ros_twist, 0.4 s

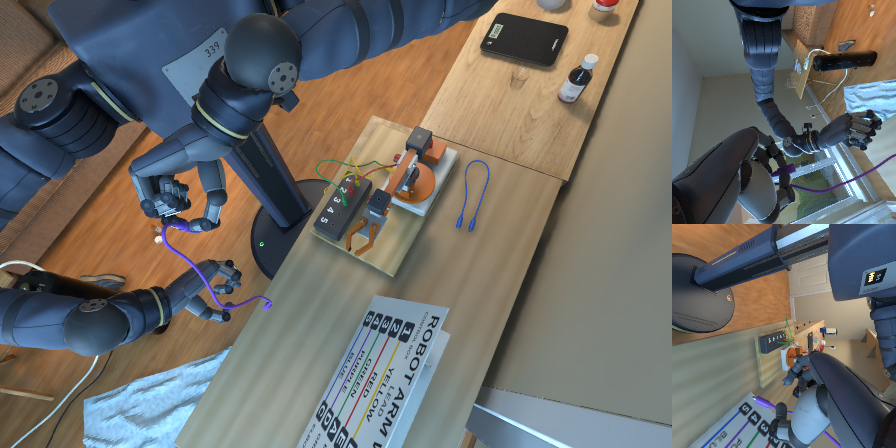R 408 -207 263, 51 36 -78, -70 71 -12, 15, tips 17 26 106, 17 68 108, 6 43 74, -10 40 66, -21 39 60. L 407 -161 507, 53 -63 -58, 77 64 1, 0, tips 17 -35 106, 19 -55 108, 6 -45 63, -10 -43 56, -22 -42 51. Base. Camera 671 -63 869, -39 12 -91, 61 78 -16

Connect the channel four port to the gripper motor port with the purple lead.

right_twist: {linear: {x: 0.016, y: 0.012, z: -0.046}, angular: {x: 0.13, y: -0.08, z: 0.00}}
right_gripper: {position: 0.015}
right_thumb: {thumb_x: 0.000, thumb_y: 0.000, thumb_z: 0.000}
right_index: {index_x: 0.000, index_y: 0.000, index_z: 0.000}
right_middle: {middle_x: 0.000, middle_y: 0.000, middle_z: 0.000}
right_ring: {ring_x: 0.000, ring_y: 0.000, ring_z: 0.000}
right_little: {little_x: 0.000, little_y: 0.000, little_z: 0.000}
left_twist: {linear: {x: 0.000, y: 0.000, z: 0.000}, angular: {x: 0.00, y: 0.00, z: 0.00}}
left_gripper: {position: 0.000}
left_thumb: {thumb_x: 0.000, thumb_y: 0.000, thumb_z: 0.000}
left_index: {index_x: 0.000, index_y: 0.000, index_z: 0.000}
left_middle: {middle_x: 0.000, middle_y: 0.000, middle_z: 0.000}
left_ring: {ring_x: 0.000, ring_y: 0.000, ring_z: 0.000}
left_little: {little_x: 0.000, little_y: 0.000, little_z: 0.000}
cmd_vel: {linear: {x: 0.000, y: 0.000}, angular: {z: 0.000}}
